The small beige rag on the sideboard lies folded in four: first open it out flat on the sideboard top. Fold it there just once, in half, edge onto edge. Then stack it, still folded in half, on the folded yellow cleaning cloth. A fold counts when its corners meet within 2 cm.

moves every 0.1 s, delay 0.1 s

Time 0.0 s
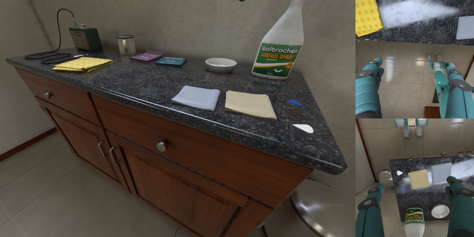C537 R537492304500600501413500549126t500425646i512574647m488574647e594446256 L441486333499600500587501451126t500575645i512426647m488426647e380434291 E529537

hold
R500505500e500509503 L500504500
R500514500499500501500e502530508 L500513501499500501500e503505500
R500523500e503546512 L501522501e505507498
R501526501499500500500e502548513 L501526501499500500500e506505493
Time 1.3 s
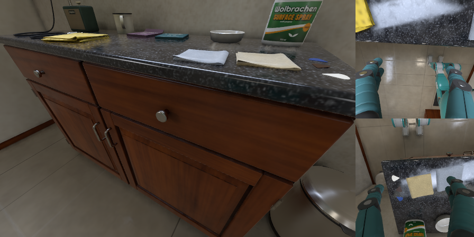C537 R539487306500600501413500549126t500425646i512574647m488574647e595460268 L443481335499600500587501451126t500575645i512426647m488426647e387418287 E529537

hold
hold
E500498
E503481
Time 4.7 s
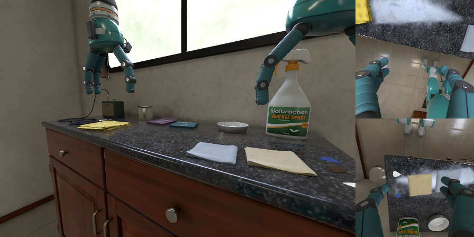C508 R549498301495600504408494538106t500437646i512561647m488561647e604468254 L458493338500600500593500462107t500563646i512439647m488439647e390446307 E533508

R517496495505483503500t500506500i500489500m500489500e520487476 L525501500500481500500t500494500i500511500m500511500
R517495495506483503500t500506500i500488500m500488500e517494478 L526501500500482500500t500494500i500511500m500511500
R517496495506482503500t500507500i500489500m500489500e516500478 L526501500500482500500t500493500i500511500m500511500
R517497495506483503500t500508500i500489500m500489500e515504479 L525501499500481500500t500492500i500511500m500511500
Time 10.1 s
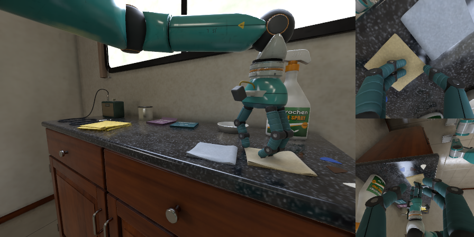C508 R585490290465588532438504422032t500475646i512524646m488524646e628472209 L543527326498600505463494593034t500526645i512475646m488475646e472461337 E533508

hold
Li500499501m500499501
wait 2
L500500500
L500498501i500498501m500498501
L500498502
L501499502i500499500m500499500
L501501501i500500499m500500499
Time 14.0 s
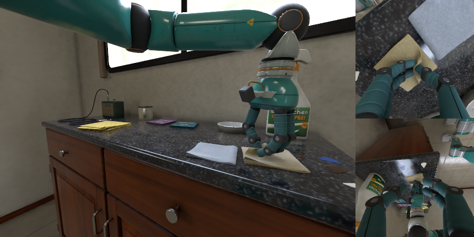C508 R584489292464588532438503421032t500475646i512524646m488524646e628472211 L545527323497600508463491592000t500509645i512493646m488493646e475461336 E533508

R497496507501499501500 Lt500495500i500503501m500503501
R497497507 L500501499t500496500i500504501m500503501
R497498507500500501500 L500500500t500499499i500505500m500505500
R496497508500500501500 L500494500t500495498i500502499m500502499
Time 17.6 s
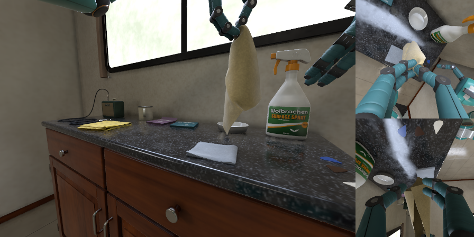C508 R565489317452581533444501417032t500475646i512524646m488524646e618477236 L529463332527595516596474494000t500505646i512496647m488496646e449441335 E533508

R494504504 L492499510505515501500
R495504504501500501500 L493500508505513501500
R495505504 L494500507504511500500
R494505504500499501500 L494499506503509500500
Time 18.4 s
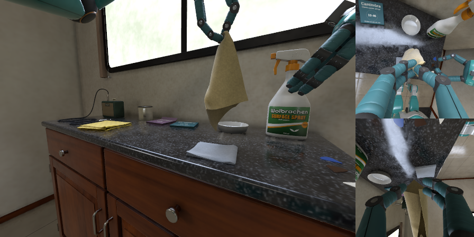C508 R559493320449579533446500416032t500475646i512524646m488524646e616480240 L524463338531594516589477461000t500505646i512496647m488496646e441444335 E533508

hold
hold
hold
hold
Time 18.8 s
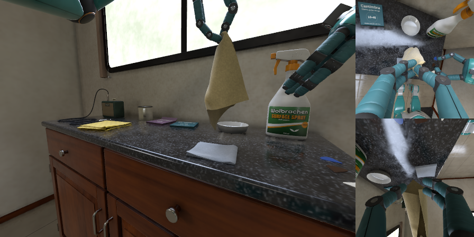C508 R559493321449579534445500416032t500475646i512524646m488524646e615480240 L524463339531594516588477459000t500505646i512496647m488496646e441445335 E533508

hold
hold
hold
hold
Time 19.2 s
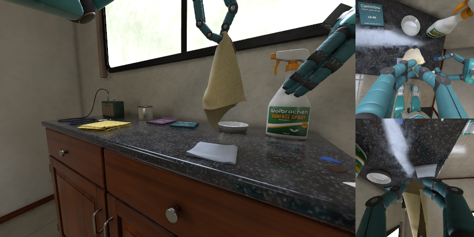C508 R559493321449579534445500416032t500475646i512524646m488524646e615480240 L524463339531594516588477459000t500505646i512496647m488496646e441445335 E533508

hold
hold
hold
hold
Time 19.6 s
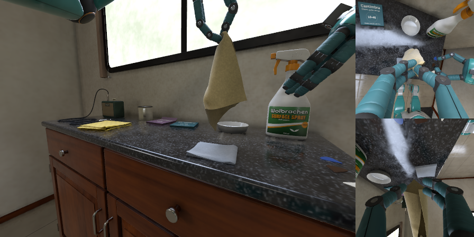C508 R559493321449579534445500416032t500475646i512524646m488524646e615480240 L524463339531594516588477459000t500505646i512496647m488496646e441445335 E533508

hold
hold
hold
hold
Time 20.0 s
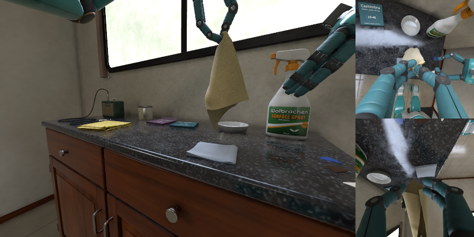C508 R559493321449579534445500416032t500475646i512524646m488524646e615480240 L524463339531594516588477459000t500505646i512496647m488496646e441445335 E533508

hold
hold
hold
hold
hold
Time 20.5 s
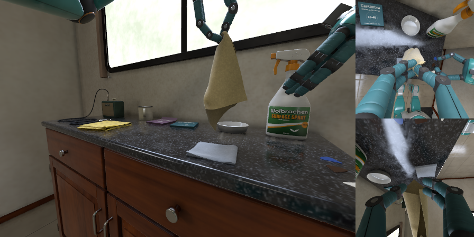C508 R559493321449579534445500416032t500475646i512524646m488524646e615480240 L524463339531594516588477459000t500505646i512496647m488496646e441445335 E533508

hold
hold
hold
hold
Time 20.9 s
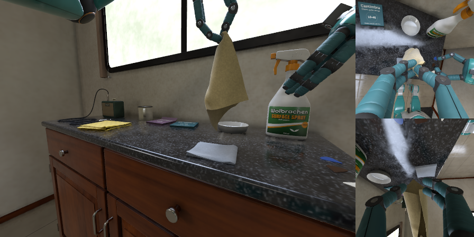C508 R559493321449579534445500416032t500475646i512524646m488524646e615480240 L524463339531594516588477459000t500505646i512496647m488496646e441445335 E533508

hold
hold
hold
hold
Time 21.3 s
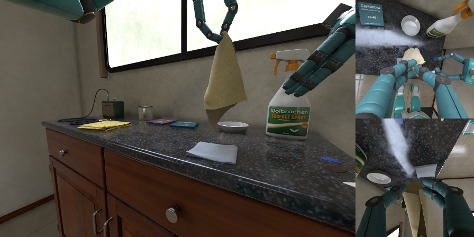C508 R559493321449579534445500416032t500475646i512524646m488524646e615480240 L524463339531594516588477459000t500505646i512496647m488496646e441445335 E533508

hold
hold
hold
hold
hold
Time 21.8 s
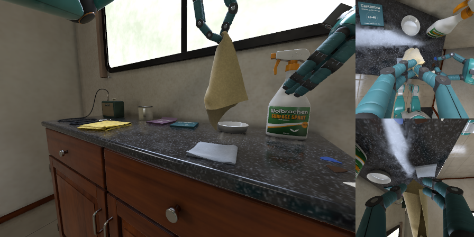C508 R559493321449579534445500416032t500475646i512524646m488524646e615480240 L524463339531594516588477459000t500505646i512496647m488496646e441445335 E533508

hold
hold
hold
hold
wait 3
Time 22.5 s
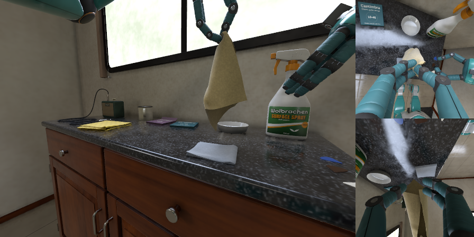C508 R559493321449579534445500416032t500475646i512524646m488524646e615480240 L524463339531594516588477459000t500505646i512496647m488496646e441445335 E533508

hold
hold
hold
hold
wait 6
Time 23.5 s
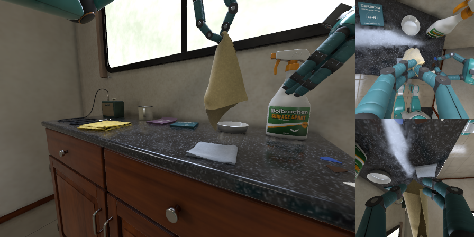C508 R559493321449579534445500416032t500475646i512524646m488524646e615480240 L524463339531594516588477459000t500505646i512496647m488496646e441445335 E533508

hold
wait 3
R486502506500497500500t500501500
R472504513500494500500t500507498i500496499m500496499
R466505515500493500500t500503500i500497500m500497500 L499500501
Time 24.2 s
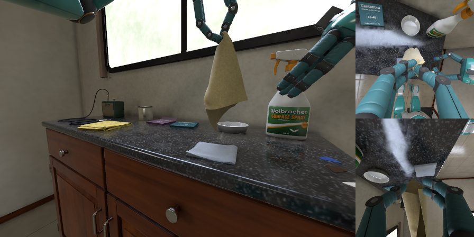C508 R555494323447579532448500415031t500475646i512524646m488524646e614481242 L524463339531594516588478459000t500505646i512496647m488496646e441445336 E533508

R468505514500493500500t500507498i500495499m500495499
R474505512t500499501i500500501m500499501
R480505510
R483506508
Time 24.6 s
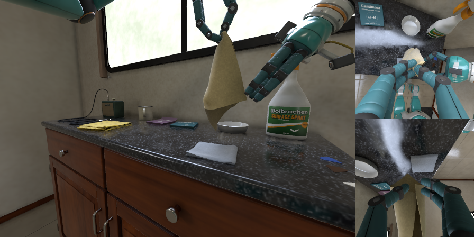C508 R542496329445579527455500411024t500480645i512521646m488520646e606481252 L524463339531594516588478459000t500505646i512496647m488496646e441445335 E533508

R485505507e493498507 L501500500
R491503505
hold
hold
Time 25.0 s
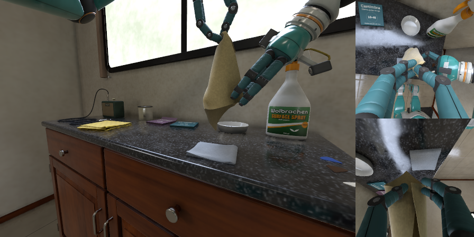C508 R537498331445579528455500411026t500478646i512522647m488521647e603481255 L524463339531594516588477459000t500505646i512496647m488496646e441445335 E533508

Rt500505500i500495500m500495500
Ri500494500m500494500
Rt500506500i500494500m500494500
Rt500505500i500494500m500494500
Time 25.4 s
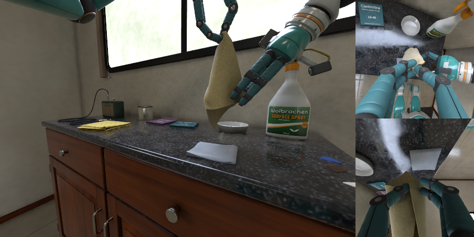C508 R537498331445579528455500411017t500482646i512517647m488517647e603481255 L524463339531594516588477459000t500505646i512496647m488496646e441445335 E533508

Rt500505500i500494500m500494500
Rt500505500i500494500m500494500
Rt500505500i500494500m500494500
Rt500505500i500494500m500494500
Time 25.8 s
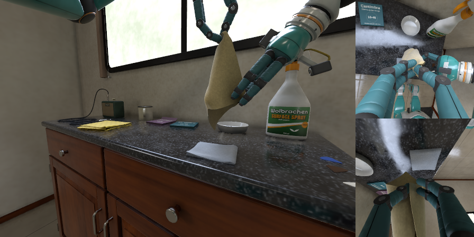C508 R537498331445579528455500411005t500488646i512511647m488510647e603481255 L524463339531594516588477459000t500505646i512496647m488496646e441445335 E533508

Rt500505500i500494500m500494500
Rt500505499i500494499m500493499
Rt500506500i500494499
hold
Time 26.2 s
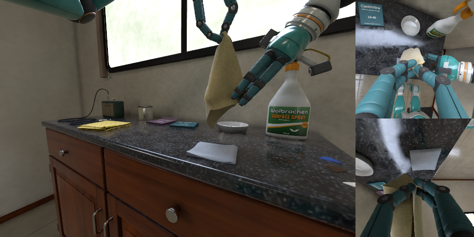C508 R537498331445579528455500411000t500492646i512505647m488504648e603481255 L524463339531594516588477459000t500505646i512496647m488496646e441445335 E533508

Rt500507497i500494497m500493497
Rt500518489i500484492m500483492
Rt500527482i500477487m500476487
Rt500529481i500476487m500475486
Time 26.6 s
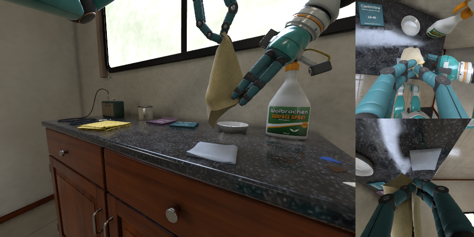C508 R537498331445579528455500411000t500495646i512502646m488503647e603481255 L524463339531594516588477459000t500505646i512496647m488496646e441445335 E533508

hold
hold
hold
hold
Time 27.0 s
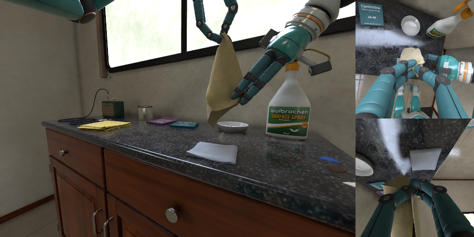C508 R537498331445579528455500411000t500496645i512499645m488503647e603481255 L524463339531594516588477459000t500505646i512496647m488496646e441445335 E533508

hold
hold
hold
hold
hold
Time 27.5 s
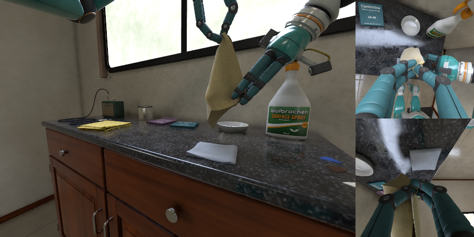C508 R537498331445579528455500411000t500496645i512499645m488503647e603481255 L524463339531594516588477459000t500505646i512496647m488496646e441445335 E533508

hold
hold
R496497498499500498500 L493498500497493500500
R492493496499501495500 L485496501495487500500
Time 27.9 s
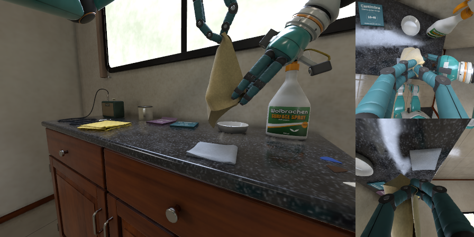C508 R537498331445579528455500411000t500496645i512499645m488503647e603481255 L524463339531594516588477459000t500505646i512496647m488496646e441445335 E533508

R488490495499502494500 L480495501494485500500
R487489495498502495500 L478495501493484500500e482495495
R486488495498501495500 L476496502493484500500
R486487494498501495500 L473496503494484500500
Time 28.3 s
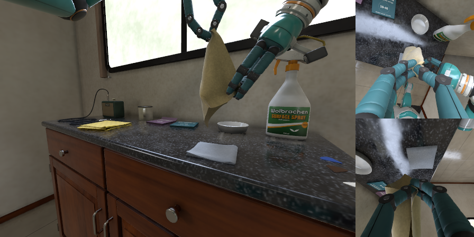C508 R533494329452583527453501412000t500496645i512499645m488503647e600476258 L516461339528595515595475481000t500505646i512496647m488496646e435443334 E533508

R484486493498502494500 L471498502494484500500
R483486492498502494500 L470499502493484500500
R482485492498501495500 L468501503493484500500
R482486493498501495500 L468504503493485500500
